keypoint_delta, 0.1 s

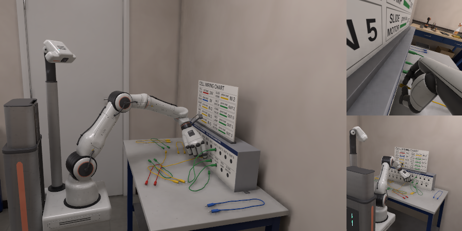R 195 525 1380, 36 93 7, 20 0 -98, 0, tips 21 53 154, 26 78 157, 9 64 89, -15 62 79, -32 60 72. Base. Camera 573, 1 20 98, 100 -4 0

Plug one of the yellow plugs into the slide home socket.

R506499502501500504502499496t505520489i503480487m500500500r500500500l501500500 B500500500
